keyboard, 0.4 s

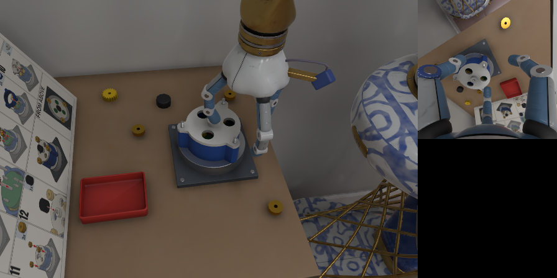R 81 424 404, 0 100 0, -73 0 -69, 85, tips 0 -51 146, 44 25 147, -43 25 147. Base. Camera 565, 4 75 66, 100 -5 0

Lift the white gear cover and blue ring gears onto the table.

> a42 f33 w50 e28 z25 thumb 0 -6 0 index 5 3 0 middle -5 3 0
